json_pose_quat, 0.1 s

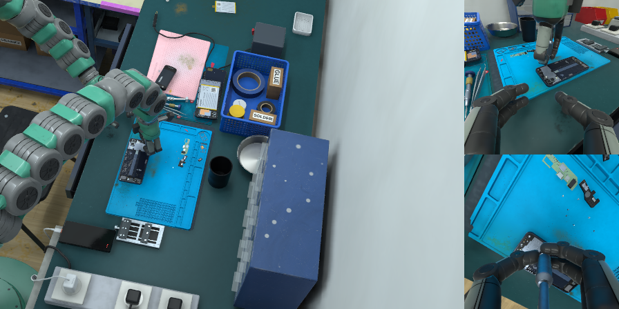R 667 169 38, 0 -1 -100, 24 -97 1, 0, tips 0 -10 130, 12 6 130, -12 8 131. L 611 279 51, 47 -72 -52, -84 -54 0, 40, tips 0 29 145, 12 -28 146, -12 -28 147. Camera 455 -762 1531, 26 48 -84, 95 -29 13
{"right": {"position": [0.667, 0.169, 0.038], "rotation": [0.007, 0.993, 0.120, 0.000], "gripper": 0.000, "thumb": [0.000, -0.010, 0.130], "index": [0.012, 0.006, 0.130], "middle": [-0.012, 0.008, 0.131]}, "left": {"position": [0.611, 0.279, 0.051], "rotation": [0.234, 0.764, -0.417, 0.433], "gripper": 0.040, "thumb": [0.000, 0.029, 0.145], "index": [0.012, -0.028, 0.146], "middle": [-0.012, -0.028, 0.147]}}

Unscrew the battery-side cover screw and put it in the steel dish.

{"right": {"position": [0.666, 0.168, 0.033], "rotation": [0.008, 0.959, 0.282, -0.004], "thumb": [0.000, -0.007, 0.128], "index": [0.012, 0.005, 0.129], "middle": [-0.012, 0.005, 0.129]}}
